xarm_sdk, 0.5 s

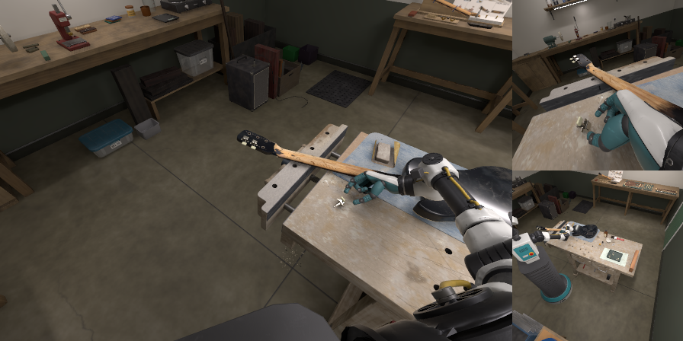R 400 -465 37, -2 77 -64, 100 3 0, 19, tips 15 23 125, 15 70 126, 6 43 74, -10 40 66, -21 39 59. Base. Head -18 48. Camera 66 -31 662, 64 -20 -74, -31 -95 0
arm.set_servo_cartesian([399.6, -465.4, 36.6, -179.9, -50.0, 91.7])
arm.set_gripper_position(167)
arm.move_thumb(14.7, 22.9, 124.5)
arm.move_index(15.2, 70.5, 125.7)
arm.move_middle(6.5, 43.3, 74.0)
arm.move_ring(-10.3, 40.4, 65.8)
arm.move_little(-21.4, 39.3, 59.3)
base.move(0.0, 0.0, 0.0)
head.move(-17.9, 47.9)

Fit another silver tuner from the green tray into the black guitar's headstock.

arm.set_servo_cartesian([401.6, -455.8, 27.1, -180.0, -50.0, 95.3])
arm.set_gripper_position(166)
arm.move_thumb(14.9, 23.5, 124.0)
arm.move_index(15.1, 70.5, 125.6)
arm.move_middle(6.5, 43.2, 74.0)
arm.move_little(-21.1, 39.3, 59.5)
